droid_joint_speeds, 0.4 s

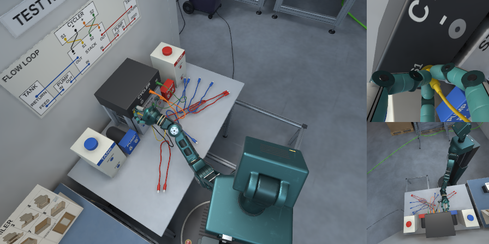R joints -49 27 93 68 -25 121, 427 560 1091, 27 89 -36, -8 -35 -93, 3, tips 0 -4 146, 11 6 151, -11 7 151. Torso joints 658. Base. Camera -106 102 2055, 47 18 -86, 25 -97 -6

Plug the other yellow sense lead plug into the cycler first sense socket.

[-0.01, 0.01, -0.04, 0.03, 0.02, -0.04, 1.00, 0.000, -0.004, 0.002, 0.032, 0.017, 0.028, -0.033, 0.015, 0.028, 0.000, 0.000, 0.000, 0.000]
